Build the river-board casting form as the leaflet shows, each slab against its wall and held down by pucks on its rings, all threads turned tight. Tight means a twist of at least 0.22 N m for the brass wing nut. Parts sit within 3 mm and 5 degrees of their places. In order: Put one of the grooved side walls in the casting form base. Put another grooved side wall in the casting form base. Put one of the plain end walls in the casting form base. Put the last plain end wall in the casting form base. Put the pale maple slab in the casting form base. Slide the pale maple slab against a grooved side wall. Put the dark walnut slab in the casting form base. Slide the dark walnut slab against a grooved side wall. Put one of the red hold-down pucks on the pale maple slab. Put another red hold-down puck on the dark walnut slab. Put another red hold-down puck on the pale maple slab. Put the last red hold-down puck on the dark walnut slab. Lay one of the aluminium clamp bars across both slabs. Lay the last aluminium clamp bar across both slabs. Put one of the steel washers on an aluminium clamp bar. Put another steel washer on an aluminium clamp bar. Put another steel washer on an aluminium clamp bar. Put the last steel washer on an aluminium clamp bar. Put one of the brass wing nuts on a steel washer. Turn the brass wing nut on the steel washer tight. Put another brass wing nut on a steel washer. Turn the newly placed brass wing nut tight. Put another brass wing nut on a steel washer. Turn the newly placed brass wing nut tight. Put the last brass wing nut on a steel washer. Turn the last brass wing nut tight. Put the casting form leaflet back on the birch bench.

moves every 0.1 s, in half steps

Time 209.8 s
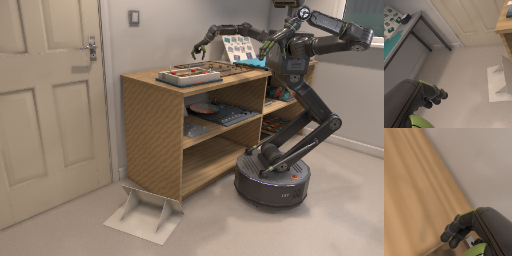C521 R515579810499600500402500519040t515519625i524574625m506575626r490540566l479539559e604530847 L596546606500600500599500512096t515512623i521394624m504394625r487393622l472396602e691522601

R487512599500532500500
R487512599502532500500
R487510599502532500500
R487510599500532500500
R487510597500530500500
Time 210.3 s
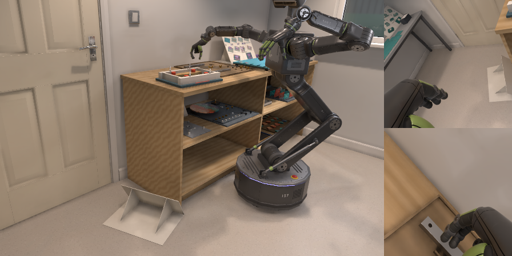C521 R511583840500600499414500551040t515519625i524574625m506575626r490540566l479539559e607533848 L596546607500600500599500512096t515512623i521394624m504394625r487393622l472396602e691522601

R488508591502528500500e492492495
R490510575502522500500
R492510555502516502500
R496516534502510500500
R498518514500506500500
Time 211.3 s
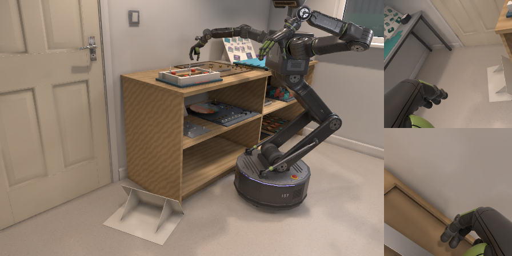C521 R509589859499600499425500566040t515519625i524574625m506575626r490540566l478539559e604533847 L596546607500600500599500512096t515512623i521394624m504394625r487393622l472396602e691522601

hold
hold
R498498498
R498498496
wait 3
R500518500502500500500
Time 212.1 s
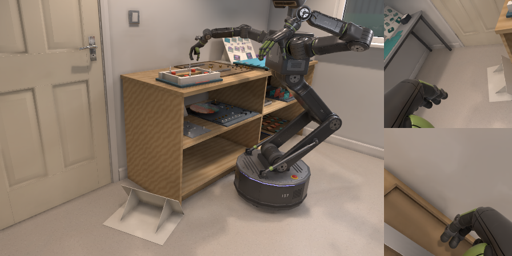C521 R509588859499600499425500566040t515519625i524574625m506575626r490540566l478539559e604533847 L596546607500600500599500512096t515512623i521394624m504394625r487393622l472396602e691522601

R498536500
R498542498
R500536498
R500528500
R500520500
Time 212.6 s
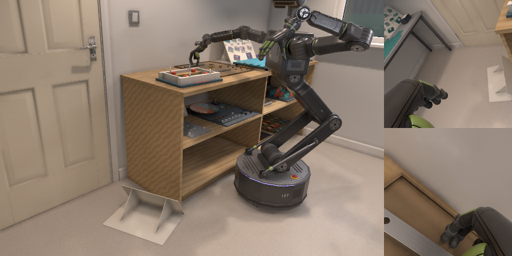C521 R508598859499600500425499566040t515519625i524574625m506575626r490540566l479539559e603535847 L596546607500600500599500512096t515512623i521394624m504394625r487393622l472396602e691522601

R500512500
hold
hold
hold
Rt500506500i500495500m500494500
hold
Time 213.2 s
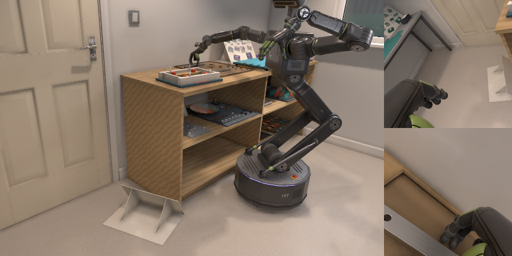C521 R508600859499600500425499566038t515520625i524574625m506574626r490540566l479539559e602536847 L596546607500600500599500512096t515512623i521394624m504394625r487393622l472396602e691522601

Rt500506500i500495500m500494500
Rt500505500i500494500m500494500
Rt500504500i500495500m500494500
Rt500505500i500494500m500494500
Rt500501500i500499500m500498499
Rt501517495i499492498m500492496r500500499l500500499
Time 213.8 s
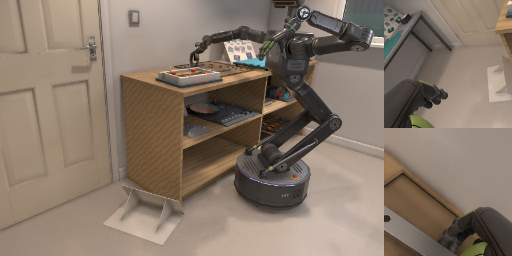C521 R508600859499600500425499566023t515527625i524565626m506565626r490540566l478539559e602536847 L596546607500600500599500512096t515512623i521394624m504394625r487393622l472396602e691522601

Rt503533486i497485494m499484492r500500497l501500497
Rt505543478i496478491m499479489
Rr500500497
Ri497477491m499478489r500500497l501501498
Rl501501498
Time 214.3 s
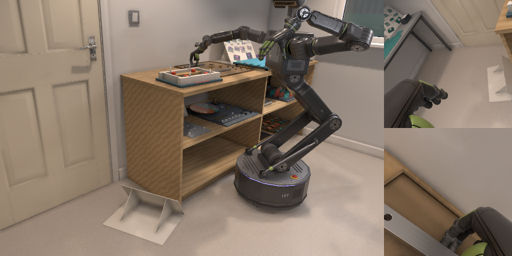C521 R508600859499600500425499566019t515530624i522565625m507565625r490540561l479540555e602536847 L596546607500600500599500512096t515512623i521394624m504394625r487393622l472396602e691522601

Rr500500497l500500498
Rr500500497l500500498
Rl501498500
hold
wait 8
R500480498
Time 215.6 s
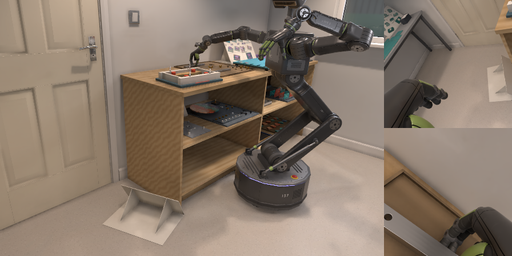C521 R508600859499600500425499566019t515530624i522565625m506565625r490540559l480538554e602536847 L596546607500600500599500512096t515512623i521394624m504394625r487393622l472396602e691522601

R500460496500498500500
R502448486500492502500
R507446473500486500500
R511458451500478500500
R515474435500468500500
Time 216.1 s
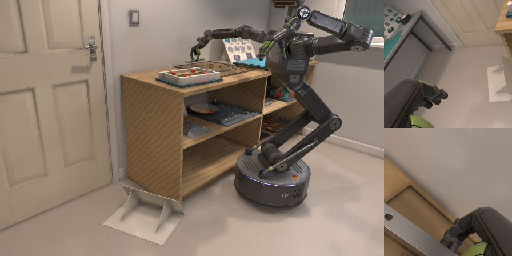C521 R510589853499600500419499558019t515530624i522565625m506565625r490540559l480538554e607535848 L596546607500600500599500512096t515512623i521394624m504394625r487393622l472396602e691522601

R518484430500464500500
R518484430500464500500
R518484428500464500500e514496504
R518482426498464500500
R518482426498464500500
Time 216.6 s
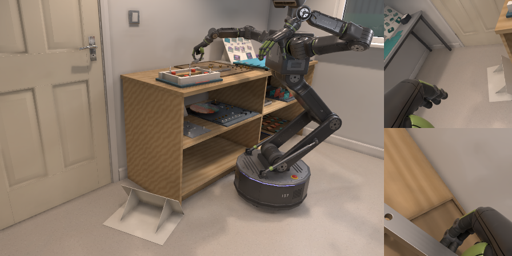C521 R515585833498600500404498527019t515530624i522565625m506565625r490540559l480538554e612535850 L596546607500600500599500512096t515512623i521394624m504394625r487393622l472396602e691522601

R518484426500464498500
R518484426500464498500
R518484426500464500500
R518484424498464500500
R518484424498466500500
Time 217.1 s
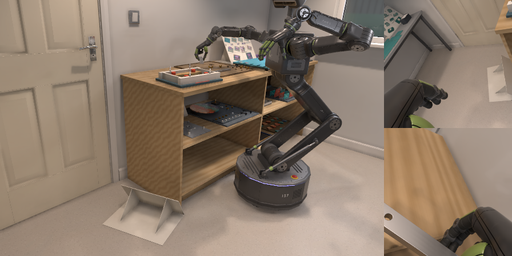C521 R520581813499600500400499493019t515530624i522565625m506565625r490540559l480538554e612535850 L596546607500600500599500512096t515512623i521394624m504394625r487393622l472396602e691522601

R518484424500466500500
R517484421500464500500
R517484421498464498500e477480489
R519484422498464498500
R518482424500464500500
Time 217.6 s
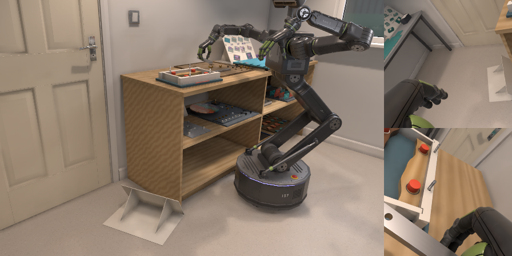C521 R525577791499600500408499461019t515530624i522565625m506565625r490540559l480538554e607532848 L596546606500600500599500512096t515512623i521394624m504394625r487393622l472396602e691522601

R518486424500464500500
R516484423498464500500
R516486423498464500500
R516486423500466500500e462476476
R516486423500466500500e463472474
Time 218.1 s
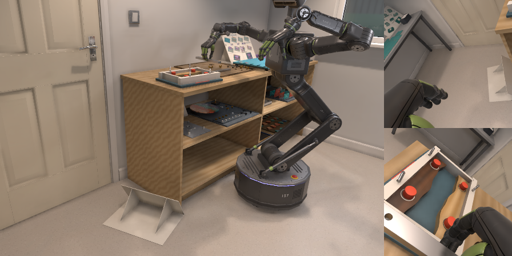C521 R530574770499600500427499432019t515530624i522565625m506565625r490540559l480538554e598527843 L596546606500600500599500512096t515512623i521394624m504394625r487393622l472396602e691522601

R516484423500464500500
R516486425500464500500
R516486427498464500500
R516486427498464500500
R514488431498466500500
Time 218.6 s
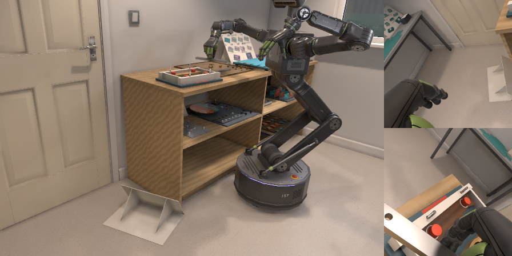C521 R534571751499600500451499413019t515530624i522565625m506565625r490540559l480538554e586522834 L596547606500600500599500512096t515512623i521394624m504394625r487393622l472396602e691522601

R513488437500470500500e462486460
R512490447500474500500e468486462
R511490459498478500500
R507492473498486500500
R504496484500492500500
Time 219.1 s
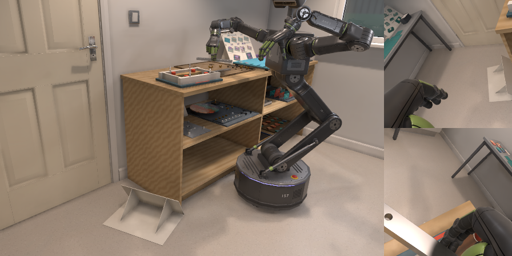C521 R538568735499600499475499403019t515530624i522565625m506565625r490540559l480538554e578520825 L596547606500600500599500512096t515512623i521394624m504394625r487393622l472396602e691522601

R501496494500496500500
hold
hold
R502498502
B500500499
B502504493
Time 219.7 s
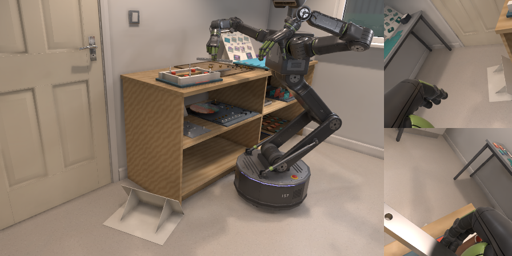C521 R538568734499600500477499403019t515530624i522565625m506565625r490540559l480538554e577520824 L596547606500600500599500512096t515512623i521394624m504394625r487393622l472396602e691522601

B506511482
B510518469
B514525457
B518531446
B521535438
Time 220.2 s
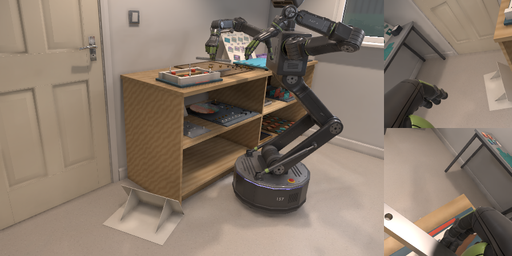C521 R536568737499600499466499406019t515530624i522565625m506565625r490540559l480538554e586520822 L580546604500600500600500502096t515512623i521394624m504394625r487393622l472396602e669522586

B523539431
B525541427
B526542426
B526541427
B524539429
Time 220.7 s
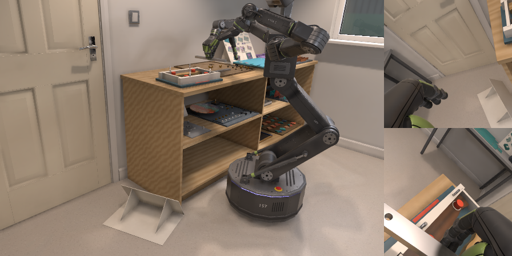C521 R532568746499600500440499420019t515530624i522565625m506565625r490540559l480538554e603520813 L534547605500600500596500472096t515512623i521394624m504394625r487393622l472396602e619522563

B522536435
B519532443
B516527452
B512521464
B508514476
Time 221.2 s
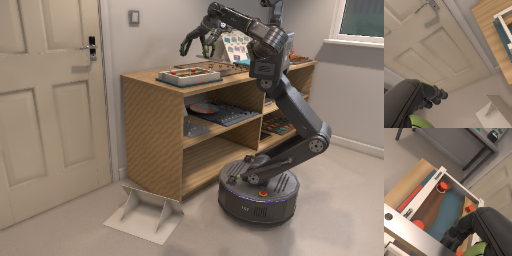C521 R530568753499600500425500434019t515530624i522565625m506565625r490540559l480538554e615520804 L504547615501600500588499453096t515512623i521394624m504394625r487393622l472396602e579522556

B503506489
B503507495
B508519492
B515533485
B519542481
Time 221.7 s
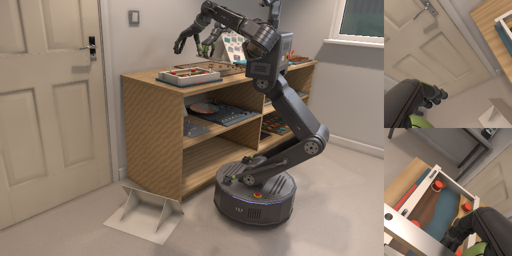C521 R528568752498600499422498437019t515530624i522565625m506565625r490540559l480538554e612520798 L496545616499600499586500449096t515512623i521394624m504394625r487393622l472396602e566522552

B520543481
B517537483
B511525488
hold
hold
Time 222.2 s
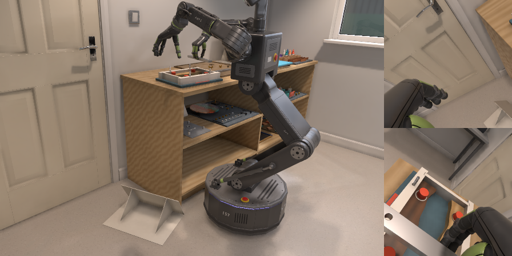C521 R514568745500600500419500441019t515530624i522565625m506565625r490540559l480538554e604520788 L475547610501600500583499445096t515512623i521394624m504394625r487393622l472396602e544522545

hold
hold
hold
hold
hold
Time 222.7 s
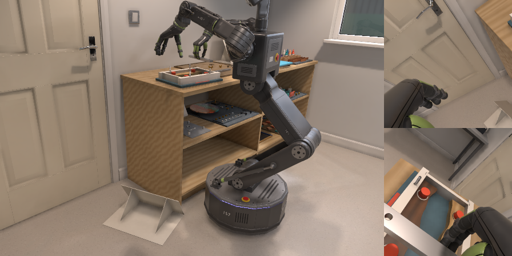C521 R515568745499600500419500441019t515530624i522565625m506565625r490540559l480538554e604520788 L476547610500600500584500445096t515512623i521394624m504394625r487393622l472396602e545522545

hold
R504500502
R502510502
R500520500500498500500
R502520502
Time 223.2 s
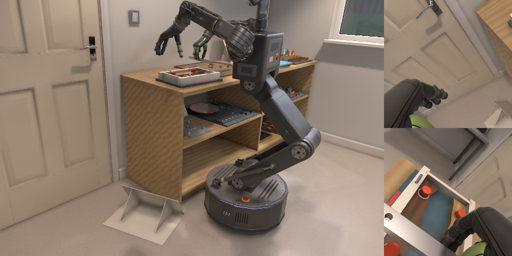C521 R515570745499600500419500441019t515530624i522565625m506565625r490540559l480538554e604521788 L477547610500600500583500445096t515512623i521394624m504394625r487393622l472396602e545522545

R502516502
R502508502
hold
hold
hold
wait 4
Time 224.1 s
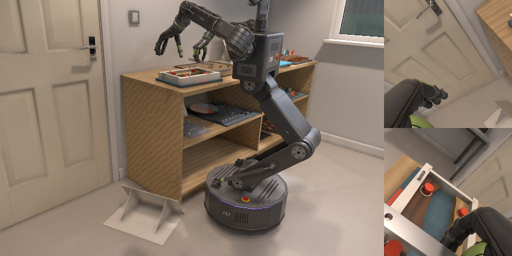C521 R515573745499600500420500440019t515530624i522565625m506565625r490540559l480538554e604522789 L477547610500600500584500445096t515512623i521394624m504394625r487393622l472396602e545522545

R502504500498494500500
R502510500498490500500
R500514500498488500500
R498512500498488500500
R500510500500492500500
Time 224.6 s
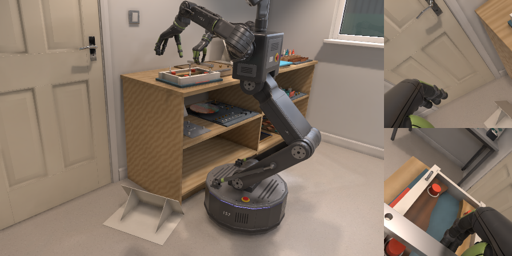C521 R515577745500600499426499433019t515530624i522565625m506565625r490540559l480538554e602525789 L477547610500600500584500445096t515512623i521394624m504394625r487393622l472396602e545522545

R500508502500496500500
hold
hold
hold
R502498500500500502500
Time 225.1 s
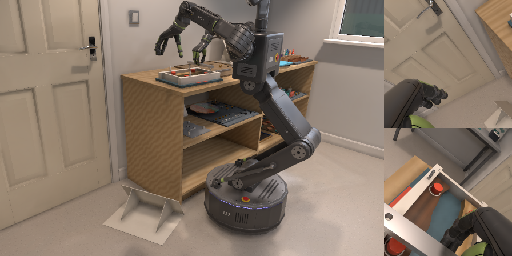C521 R515578745500600499426499432019t515530624i522565625m506565625r490540559l480538554e602526789 L477547610500600500584500445096t515512623i521394624m504394625r487393622l472396602e545522545

R502500500502498502500
R502504500
R502506500
R502506500
R502504502
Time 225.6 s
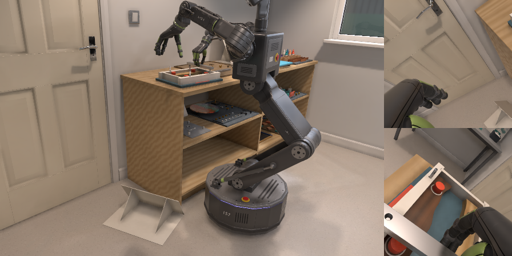C521 R515580745499600500427499432019t515530624i522565625m506565625r490540559l480538554e602527789 L477547610500600500584500445096t515512623i521394624m504394625r487393622l472396602e545522545

R502502502
hold
hold
hold
R502510500
R500524500500502500500e496502500
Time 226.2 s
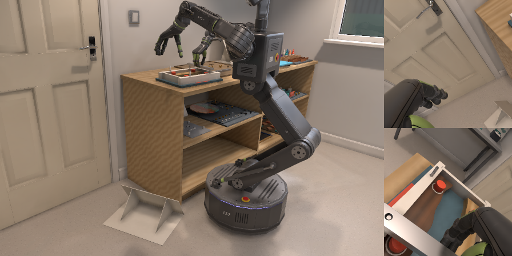C521 R515581745499600500427499432019t515530624i522565625m506565625r490540559l480538554e602528789 L477547610500600500584500445096t515512623i521394624m504394625r487393622l472396602e545522545

R500526500
R500516500
R502512500
R502508500
R502504502
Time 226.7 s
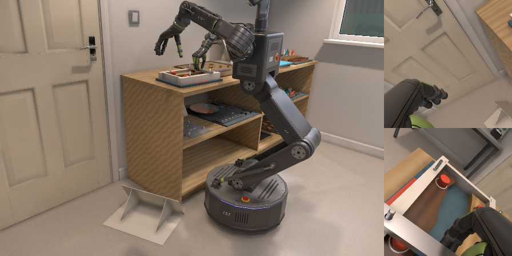C521 R515587745499600500426499432019t515530624i522565625m506565625r490540559l480538554e601529789 L477547610500600500584500445096t515512623i521394624m504394625r487393622l472396602e545522545

R502500502
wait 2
R502500500t502522492i499488496m499488495l499500500
Rt500501500i500499500m500499500l500500501
Rt500498500i500502500m500502500l501500500
Rt500497500i500504500m501504500l501500500
R502500502t500490500i500510500m500509500r500500502l500500501
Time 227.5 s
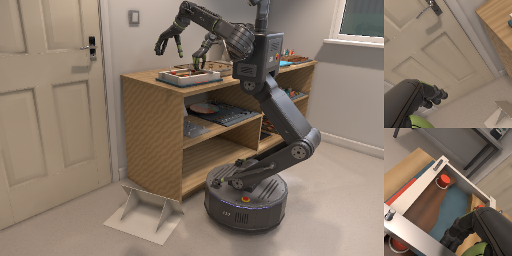C521 R515587745499600500426499432025t514527624i522567625m506567625r490540558l479538554e601529789 L477547610500600500584500445096t515512623i521394624m504394625r487393622l472396602e545522545

Rt501490500i501510500m500509500r500499503l500500503
Rt501493500i501504500m500505500r500501504
Rt500499500i501499500r500500504
Rm500499500r500501503l500500501
Rm500499500r500500502l500501501
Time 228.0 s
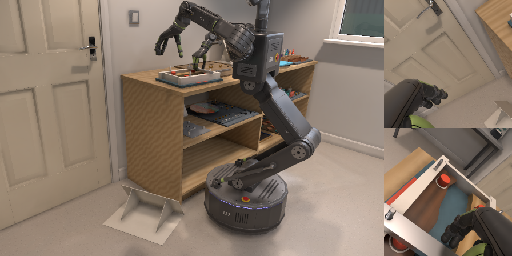C521 R515587745499600500426499432039t515519624i523573626m506574625r490540564l479538558e601529789 L477547610500600500584500445096t515512623i521394624m504394625r487393622l472396602e545522545

Rt500501500r500500502
Rl500501501
Rl500500501
R502486500t500499500i501501500m500501500l500500501
R502464500
R505446509498504500500
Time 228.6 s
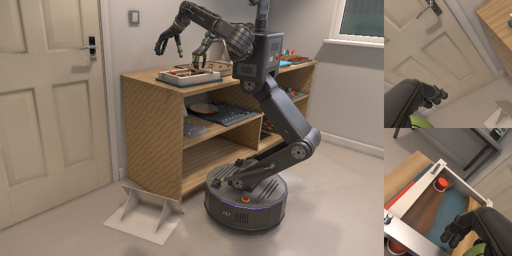C521 R515582745499600499426499433040t515519624i524574626m506574625r491540565l479539559e601528789 L477547610500600500584500445096t515512623i521394624m504394625r487393622l472396602e545522545

R514438524498510500500
R527450543500518500500e550480503
R540474561500528500500e568490505
R545492569500534500500e574500504
R545500567500536500500
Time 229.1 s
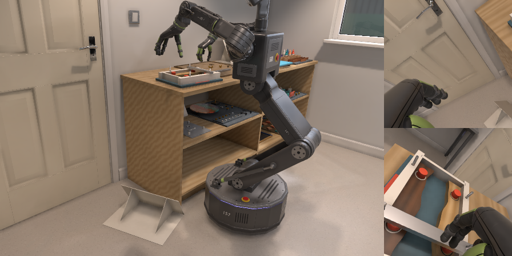C521 R524573759499600499412498452040t515519624i524574626m506575625r491540565l479539559e616525790 L477547610500600500584500445096t515512623i521394624m504394625r487393622l472396602e545522545

R541502563500538498500
R536504560500536498500
R534506558500536500500
R534508556502536500500
R532510554502536498500
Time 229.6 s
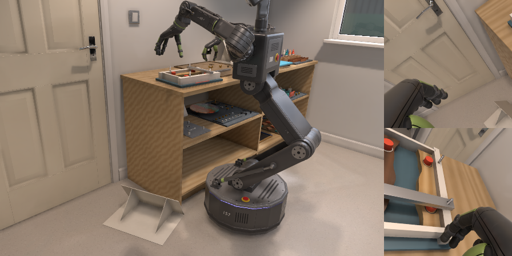C521 R534575775499600500401499485040t515519624i524574626m506575625r491540565l479539559e632529789 L477546610500600500584500445096t515512623i521394624m504394625r487393622l472396602e545522545

R531512552500536498500
R529512549500536500500
R529512549500536500500
R529512547500536500500e529508491
R529512547502536498500e529504491
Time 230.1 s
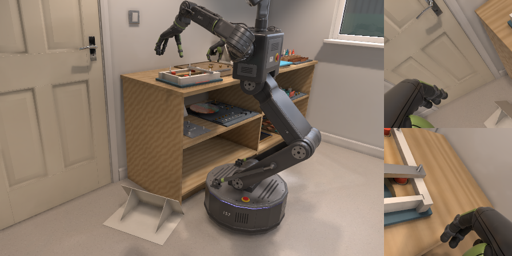C521 R543579789499600499402499520040t515519624i524574626m506575625r491540565l479539559e642533787 L477546610500600500583500445096t515512623i521394624m504394625r487393622l472396602e545522545

R529512549502536500500
R529514549500536500500
R531514550500536498500
R531514550500536498500
R531512550502536500500
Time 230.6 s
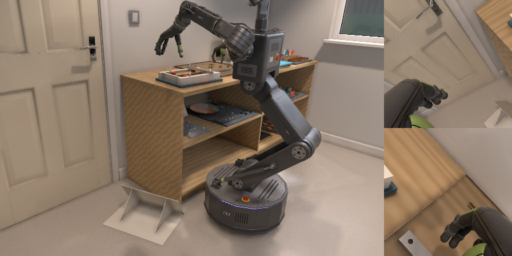C521 R551583802499600500414499552040t515519624i524574626m506575625r491540565l479539559e648536785 L477546610500600500584500445096t515512623i521394624m504394625r487393622l472396602e545522545

R531510550502534500500
R525512543500528500500
R521516532500522498500
R514518522500514498500
R505518511
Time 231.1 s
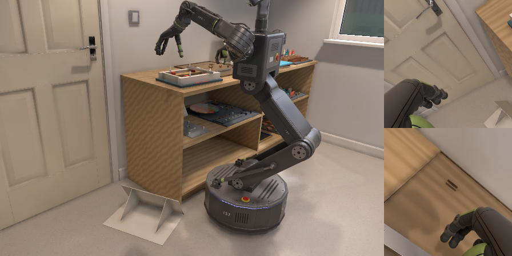C521 R557587811499600500427499569040t515519624i524574626m506575625r491540565l479539559e651538784 L477546610500600500584500445096t515512623i521394624m504394625r487393622l472396602e545522545

R500516502
hold
hold
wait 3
R498500502
hold
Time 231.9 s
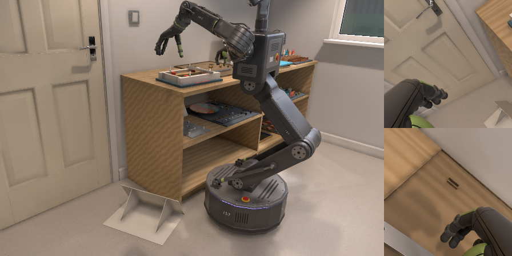C521 R557588811499600500427499568040t515519624i524574626m506575625r491540565l479539559e651538784 L477546610500600500584500445096t515512623i521394624m504394625r487393622l472396602e545522545

R498500500
hold
hold
R500518502500502500500
R500536502
R500542502
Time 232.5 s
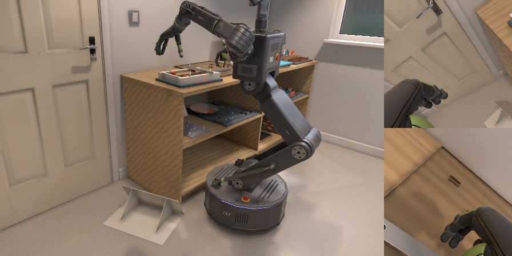C521 R557593811499600500428499569040t515519624i524574626m506575625r491540565l479539559e651539784 L477546610500600500584500445096t515512623i521394624m504394625r487393622l472396602e545522545

R498536500
R498528500
R500520500
R500512500
hold
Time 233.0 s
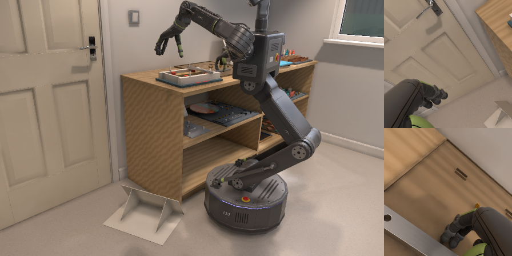C521 R557600811499600500428499569040t515519624i524574626m506575625r491540565l479539559e650539785 L477546610500600500584500445096t515512623i521394624m504394625r487393622l472396602e545522545

hold
hold
Rt500505500i500494500m500495500
hold
Rt500505500i500494500m500495500
Rt500504500i500494500m500494500
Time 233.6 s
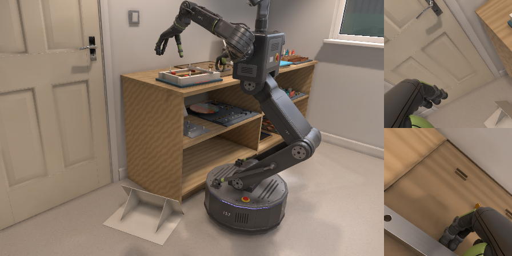C521 R557600811499600500428499569031t515524624i524568626m506570625r491540565l479539559e650539785 L477546610500600500584500445096t515512623i521394624m504394625r487393622l472396602e545522545

Rt500504500i500494500m500495500
Rt500504500i499499500m500494500
Rt500504500m500494500
Rt500507498i499494498m500496498
Rt502523493i498485496m499489495r500501498l500501498
Rt504537483i497479492m499482490r500500497l501500497
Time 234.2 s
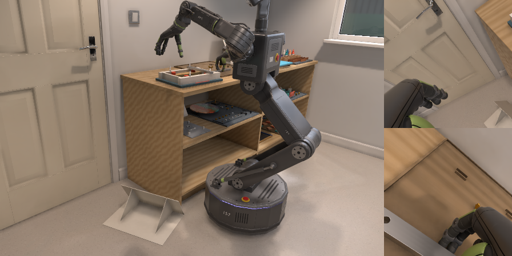C521 R557600811499600500428499569021t515528624i523564625m506564625r490540565l478539559e650539785 L477546610500600500584500445096t515512623i521394624m504394625r487393622l472396602e545522545

Rt505542479i497478491m499480489l501501497
Rt506542479i497477491m499479490r500500497l501501498
Rr499500497l501501498
Rl500500498
Rr500500497l500500498
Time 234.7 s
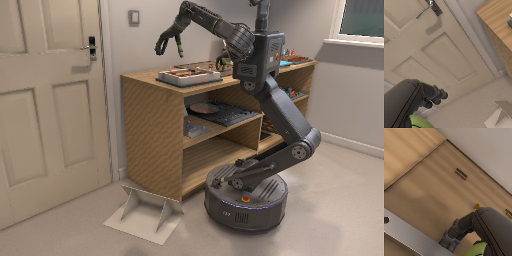C521 R557600811499600500428499569019t515529624i523563625m510563625r490540560l479540554e650539785 L477546610500600500584500445096t515512623i521394624m504394625r487393622l472396602e545522545

Rl501498500
hold
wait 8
R500480500
R498458498
R495434489500494500500
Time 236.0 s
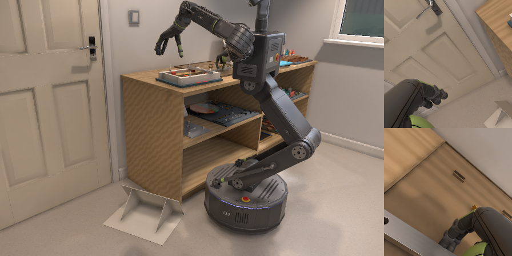C521 R557596811499600500428499569019t515529624i523563625m510563625r491540559l480538554e651539784 L477546611500600500584500445096t515512623i521394624m504394625r487393622l472396602e545522545

R491418475500488500500
R477420451500478500500
R465432432500468500500e483476504
R454446425500464500500
R444456421500464500500
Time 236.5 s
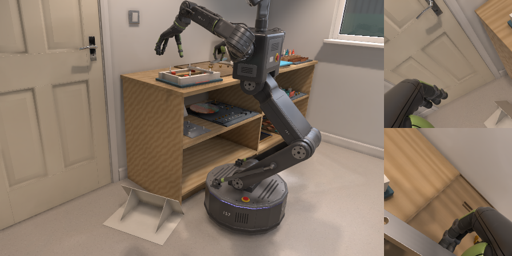C521 R550577797499600501414499551019t515529624i523563625m510563625r491540559l480538554e648534785 L477546610500600500584500445096t515512623i521394624m504394625r487393622l472396602e545522545

R439468417500462500500
R437472417500462500500
R436478419498464500500
R436482419498464500500e430466511
R434486418500464500500e425462506
